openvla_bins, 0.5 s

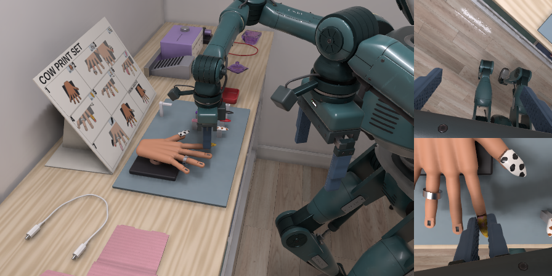R 0 9 982, -1 80 60, 0 -60 80, 13. L 178 32 610, -1 80 60, -19 -59 78, 110. Base. Camera 666, 1 -80 -60

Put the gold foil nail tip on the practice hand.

128 133 132 128 128 128 21 128 128 128 128 128 128 255 128 128 128
